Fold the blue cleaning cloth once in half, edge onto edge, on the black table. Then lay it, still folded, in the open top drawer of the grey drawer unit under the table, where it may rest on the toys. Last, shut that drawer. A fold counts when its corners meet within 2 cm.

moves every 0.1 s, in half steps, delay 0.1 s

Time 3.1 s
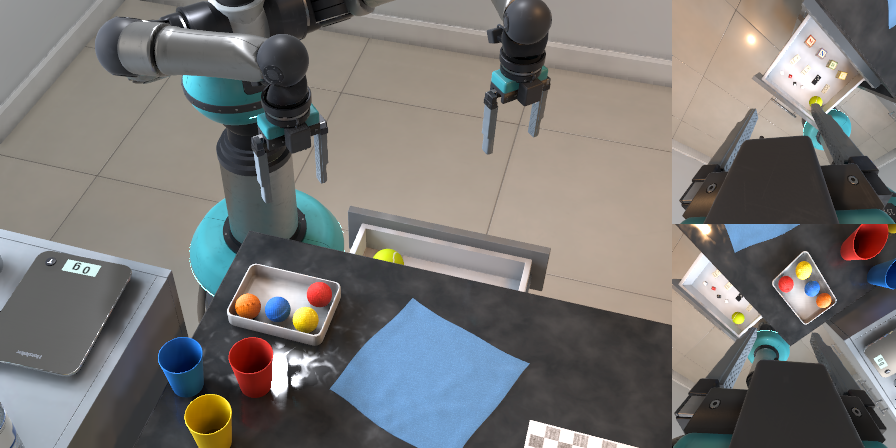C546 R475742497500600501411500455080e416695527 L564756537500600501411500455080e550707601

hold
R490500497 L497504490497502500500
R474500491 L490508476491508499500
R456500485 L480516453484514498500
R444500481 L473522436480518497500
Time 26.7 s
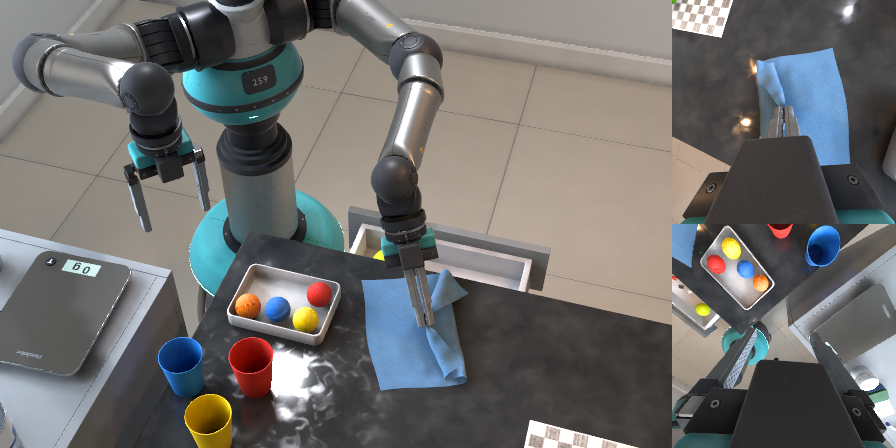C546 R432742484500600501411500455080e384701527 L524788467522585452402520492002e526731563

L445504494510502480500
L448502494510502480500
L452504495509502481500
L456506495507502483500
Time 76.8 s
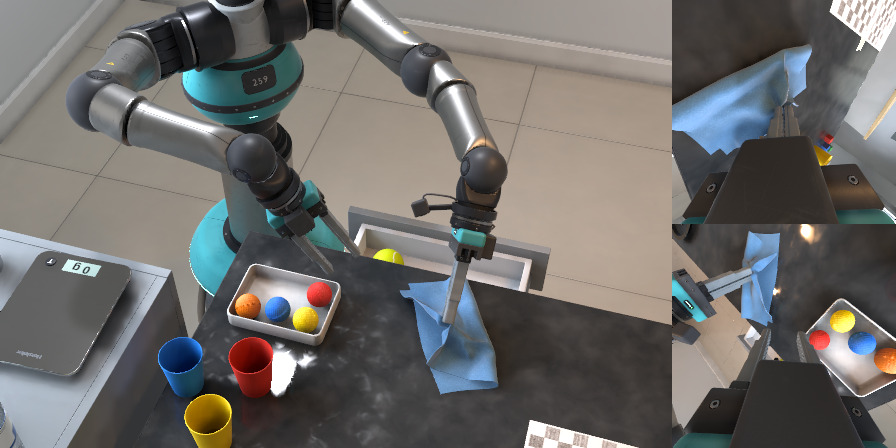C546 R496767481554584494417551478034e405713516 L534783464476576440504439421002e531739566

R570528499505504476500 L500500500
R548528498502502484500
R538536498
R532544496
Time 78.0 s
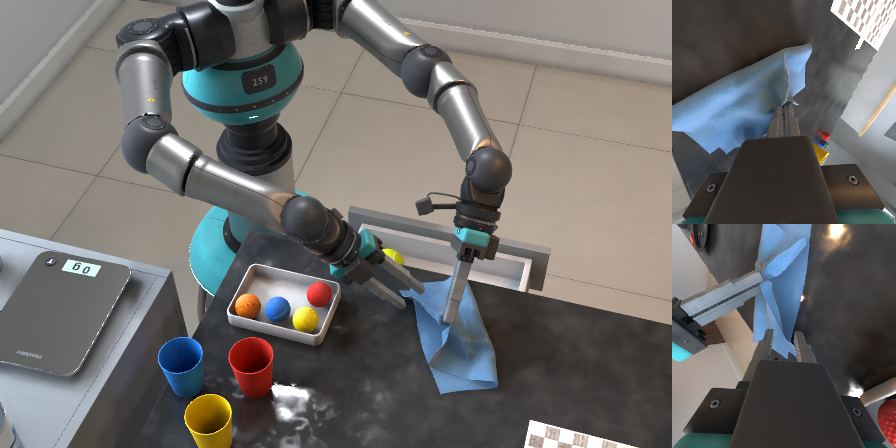C546 R520788479568573495427567483030e421731513 L534783464474575439506438421002e531740566

R515504506501498498500
R520506507
R518506506
hold
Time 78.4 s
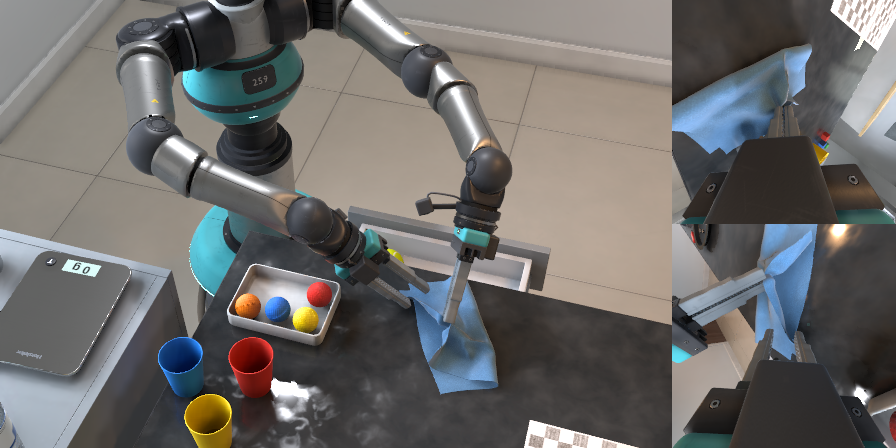C546 R523788480569573496428567482030e423733513 L534783464474575439506438421002e531740566

R503500502
hold
hold
hold
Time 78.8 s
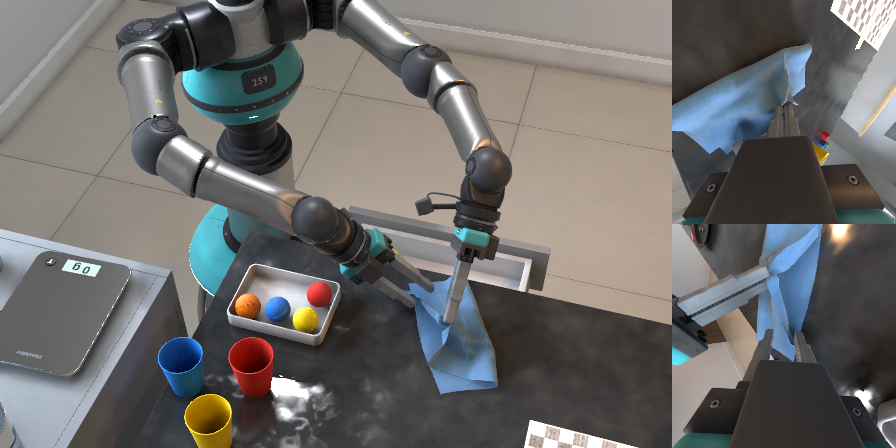C546 R524789481569573496428567482030e424733514 L534783464474575439506438421002e531740566

R498500499500500500485
R497504498
R494506498500500500475
R494506498
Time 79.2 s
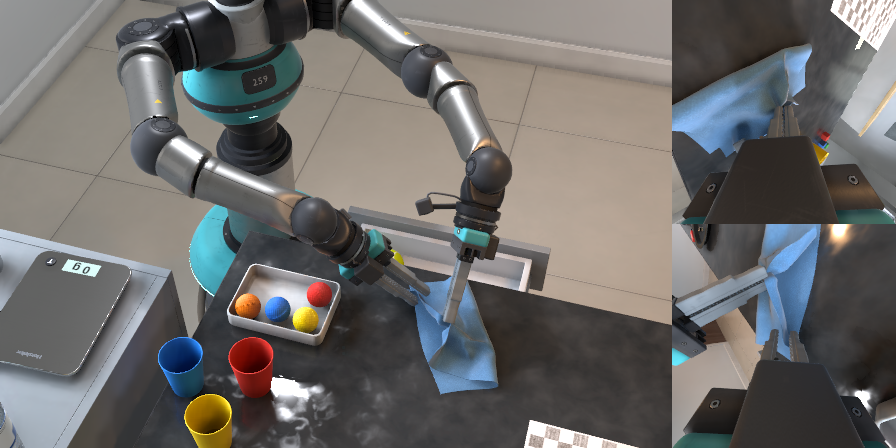C546 R524789481569573496428567482012e424733513 L534783464474575439506438421002e531740566

R493506500
hold
hold
R500502500
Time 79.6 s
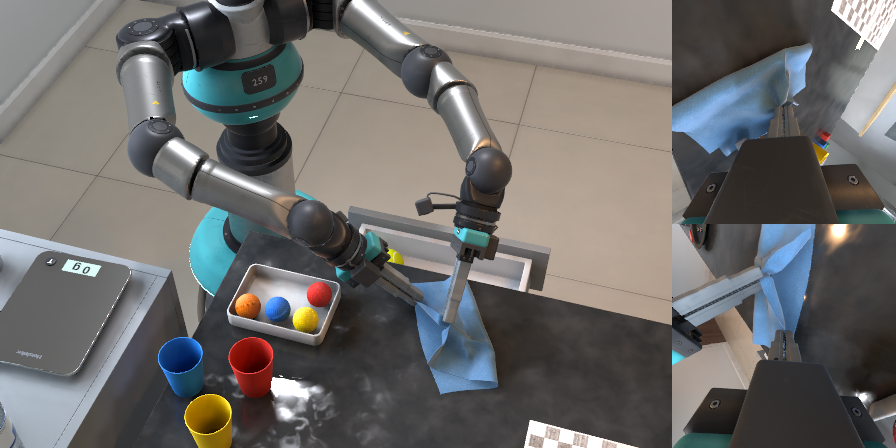C546 R523790480569573496428567482002e423733513 L534783464473575439506439421002e531740566

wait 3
R500490503 L504494501497500500500
R505478504e505478504 L509488501
R508468506e504474505 L514482501496498502500
R514466508 L516480502496496502500
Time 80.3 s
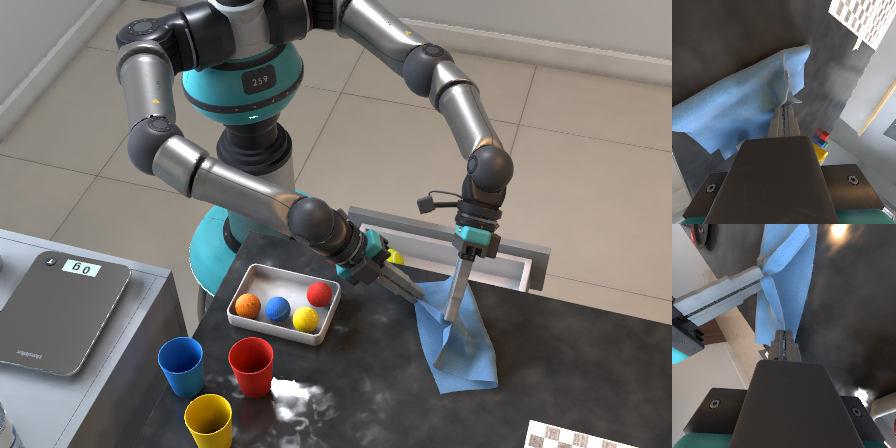C546 R523788481569573496428567482002e423731513 L535781465473574439506438422002e532739566

R520466510 L522478504498494503500
R527466510 L525476503498490506500
R529472508 L523478502499488509500
R529480511 L522484504500488510500
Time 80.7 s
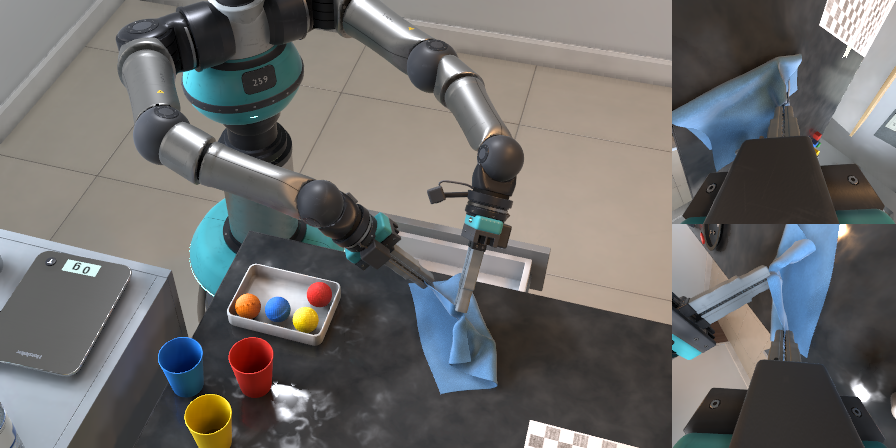C546 R527780482569573496428567482002e427728515 L539777465474572436511436424002e534738568

R524490508 L519490504500488510500
R518498506 L513496502500490510500
R512502507 L510500500501492508500
R508502503 L507500500501492506500
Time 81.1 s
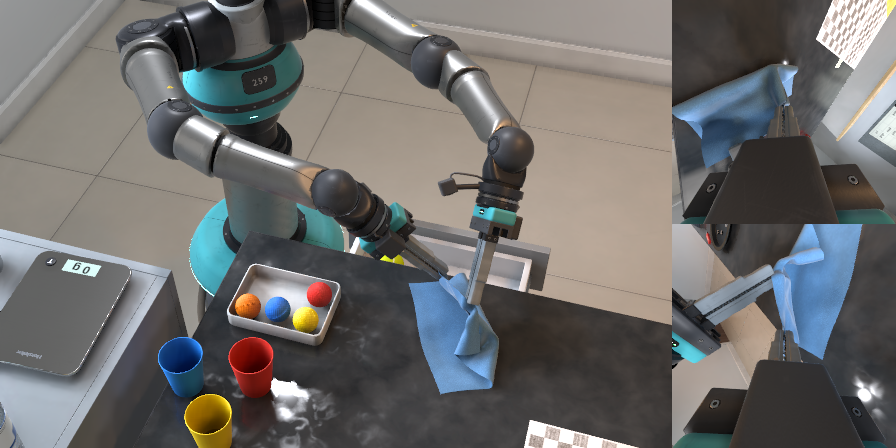C546 R533778484569573496428567482002e432727516 L543774466474570434522438425002e535737569

R503502502
R502502504499500502500 L503500500499498502500
hold
R499502502500500500500
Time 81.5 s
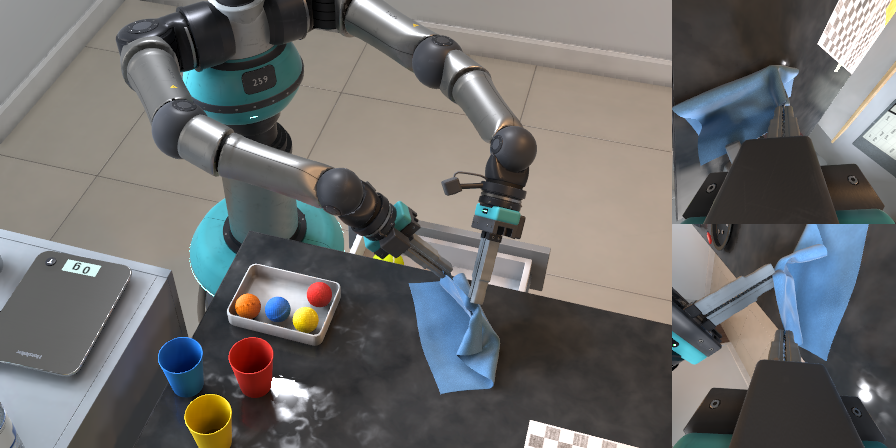C546 R534778484569573495428567482002e433727517 L544774466474570433527439425002e536737569

L500500497500500500500
hold
hold
L500498500
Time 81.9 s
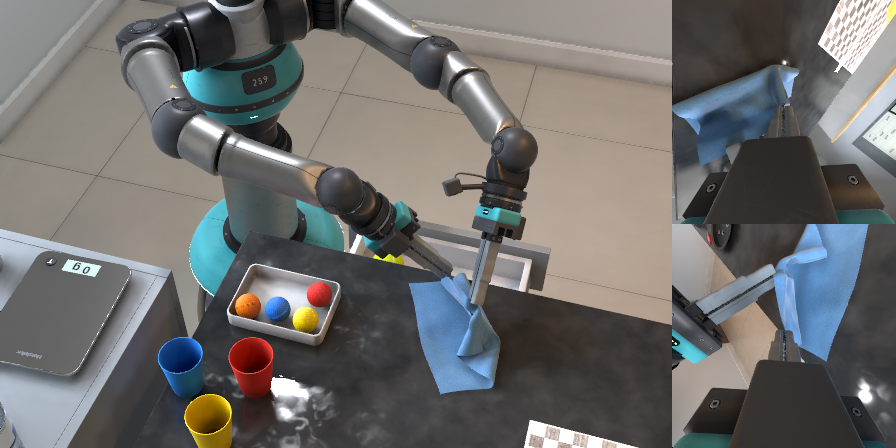C546 R534778484569572495428567482002e433727517 L544774466474570434527439425002e535737569

R500500503 L501496498499498502500
R508488503502500497500 L506488502500494507500
R518476506504500491500 L512478504501488513500
R526472509505500486500 L517474507501482518500
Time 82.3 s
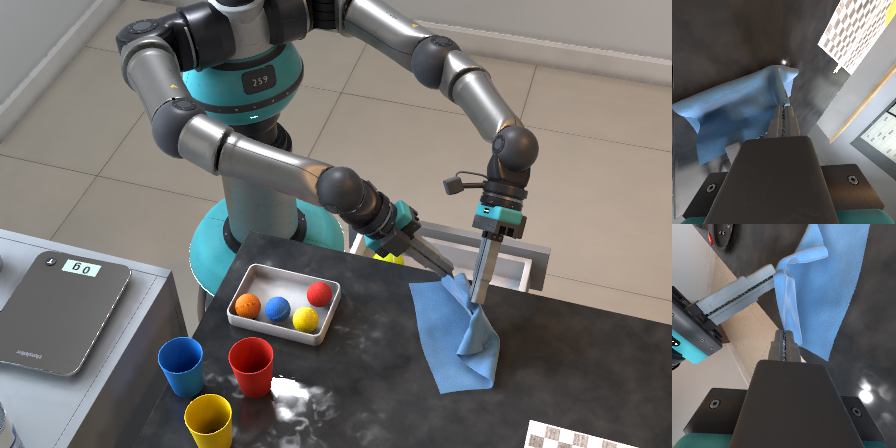C546 R535776484570572495429568483002e433727517 L544773466474570433530440426002e536737569

R533472509506500482500 L520476507503478522500
R536482509503500485500 L521482508501482518500
R534490508503500490500 L521490508501486513500
R533494509501500491500 L521496508500488510500
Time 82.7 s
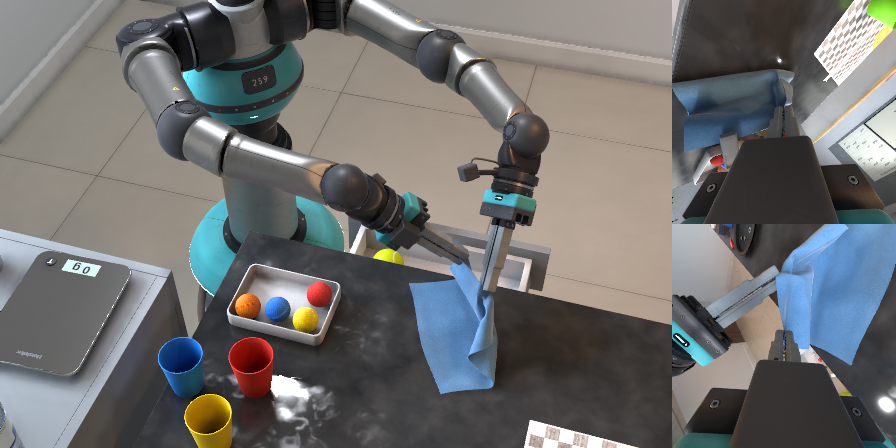C546 R541771486577564498436576485002e435729517 L548768468474567431547446430002e538736572

R525496506502500494500 L516498505500492507500
L509500501499496504500
R503500502
hold
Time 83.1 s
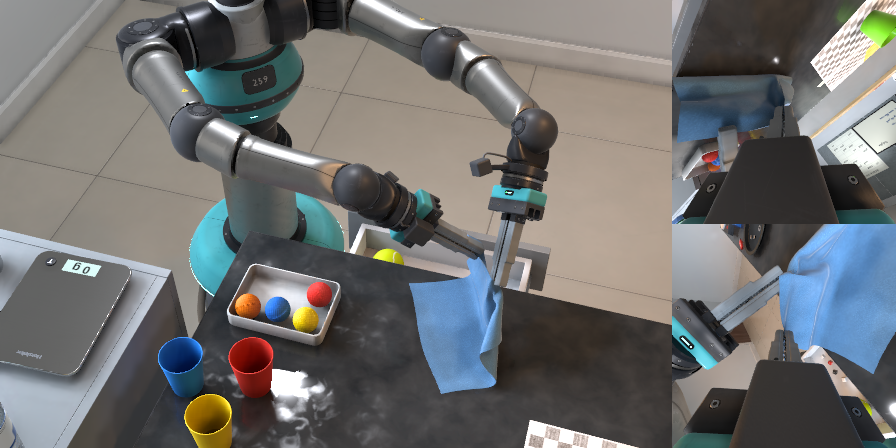C546 R547770487579561498439578486002e439731519 L552768469474565429555449433002e540736573

R500500500
hold
hold
hold
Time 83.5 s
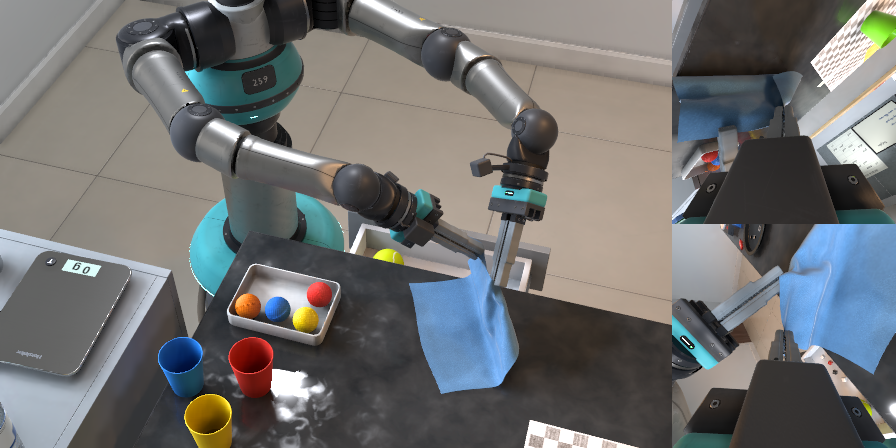C546 R547770487579561498439578486002e439731519 L552768469474565429555449434002e540736573

hold
hold
hold
hold
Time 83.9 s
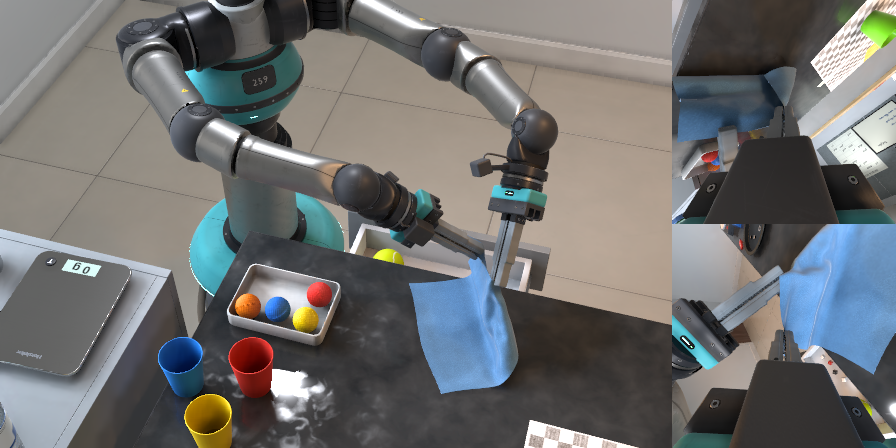C546 R547770487579561498439578486002e439731519 L552768469474565429555449434002e540736573

hold
hold
hold
hold
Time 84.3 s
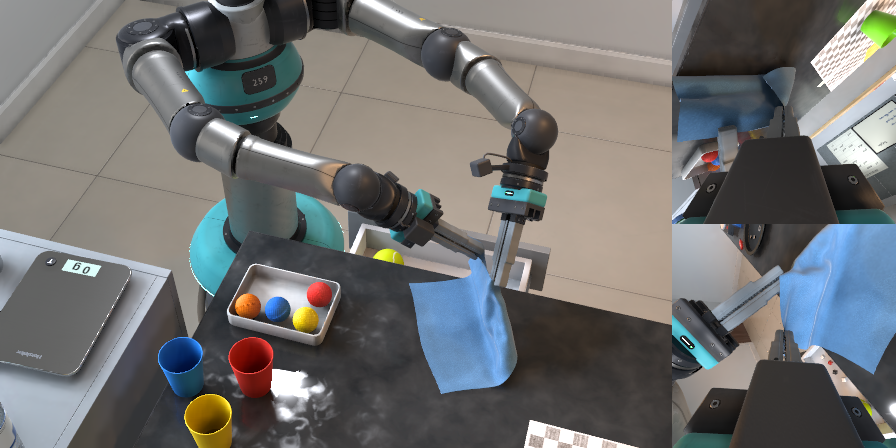C546 R547770487579561498439578486002e439731519 L552768469474565429555449434002e540736573

hold
hold
hold
hold
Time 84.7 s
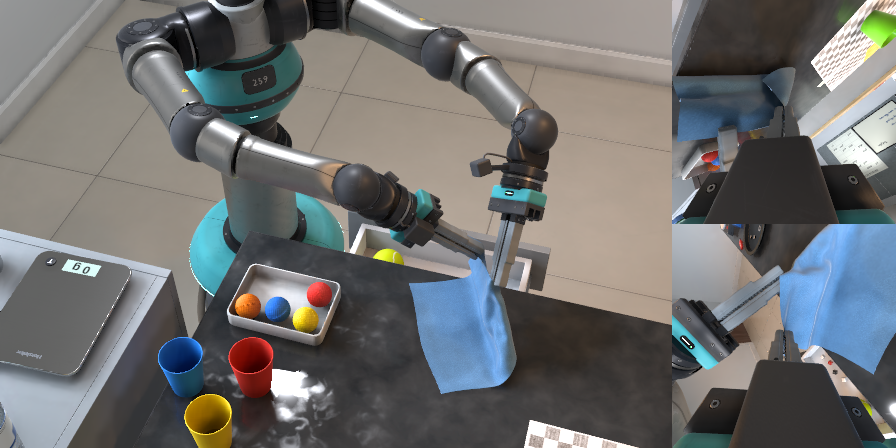C546 R547770487579561498439578486002e439731519 L552768469474565429555449433002e540736573

hold
R498504499498500499500 L497502498
R495506496498502499500 L492504497
R490510493 L489508495502500501500
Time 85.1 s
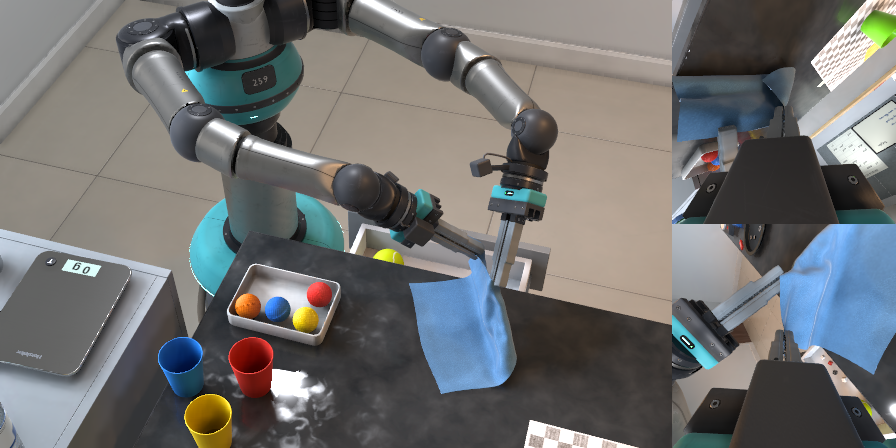C546 R547771487579561498440578486002e439731519 L552768469474565429555449434002e540736573

R489512492501504498500 L488510493
R487516491501504498500 L483514493503502500500
R486518492500504500500 L483516493
R481520491499506502500 L481518491502502501500
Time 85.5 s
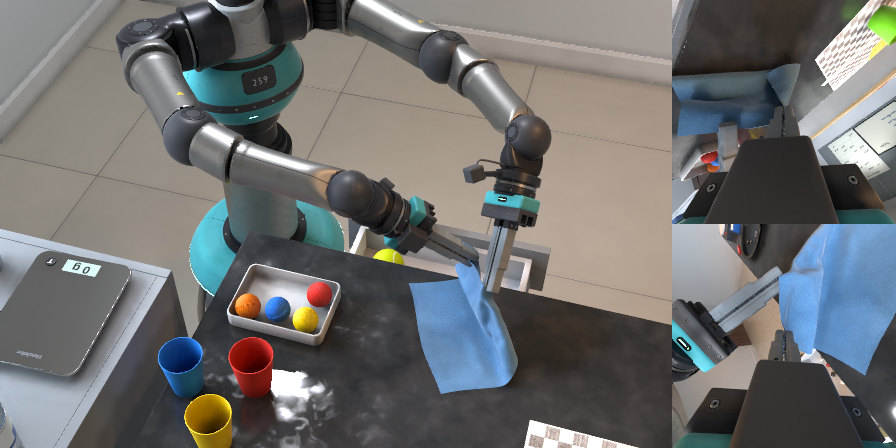C546 R544773486580560496440579487002e436732517 L549770468474566430554450432002e539737572

R479522492499506502500 L477520491503502502500
R473526493499506502500 L475524494503504502500
R471530496500506503500 L474528496503504502500
R471528499499504504500e479488495 L474526496503504502500
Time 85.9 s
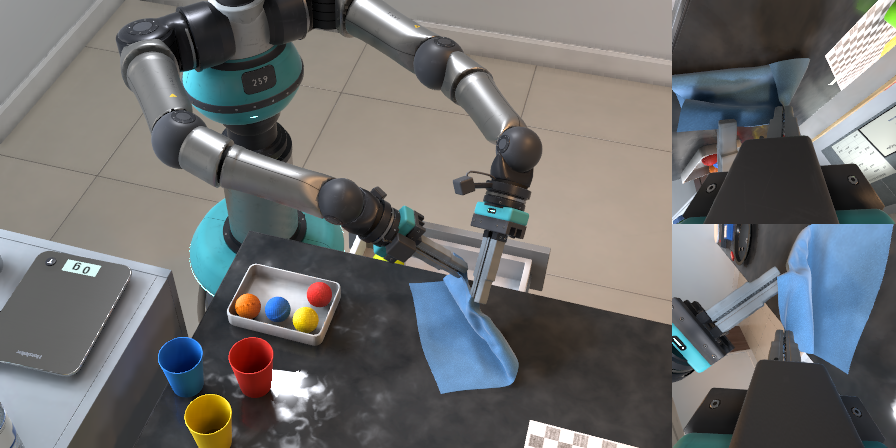C546 R539778484579561492439578489002e431731516 L544775466472567432553452430002e536739570

R474524498499504504500e482486497 L475524497
R477520498e485492497 L480520497503502502500
R478522499500502503500e485498497 L481518499503502502500
R481516499499502504500 L482514497502502501500
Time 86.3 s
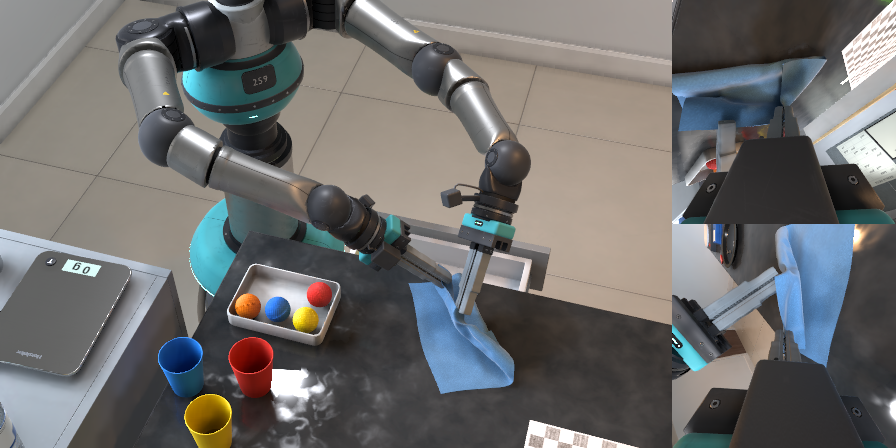C546 R534784483577563489436577491002e427729515 L539780466469569434552455428002e535742569

R486512499 L488512499502502501500
R488512499500500503500 L488510499
R488512499 L490508497502502501500
R494506501500500503500
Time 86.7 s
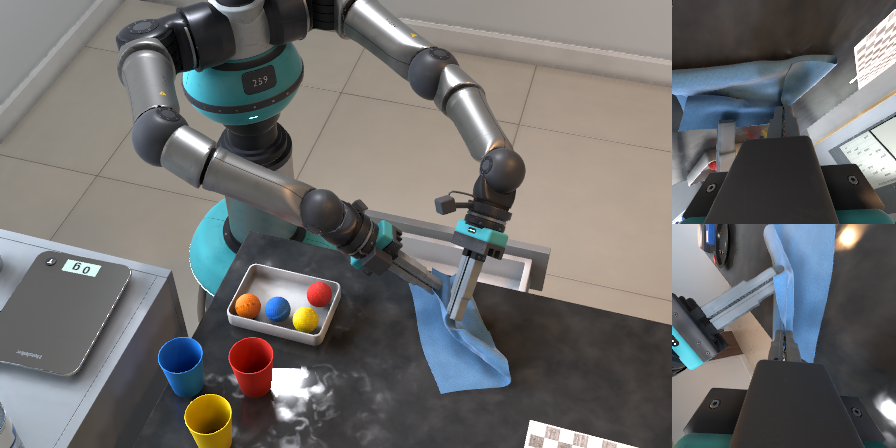C546 R530787483576564488435575491002e425729514 L535783465467569436552456427002e534743568

L498500499
hold
R499500502 L500500500
hold
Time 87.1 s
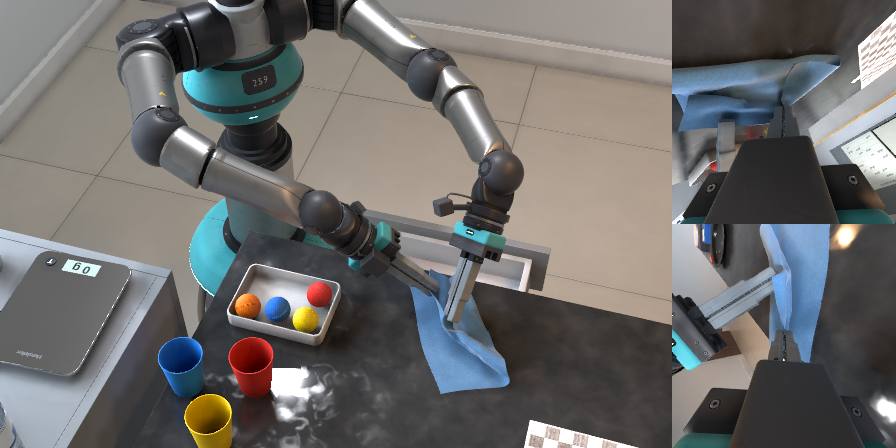C546 R529788483575565488434574491002e425729514 L535783465467569436551457426002e533743568

hold
R504490501501500498500 L507492500499498502500
R509480501 L512486501e505488506
R515472503501500498500 L516480502496496502500
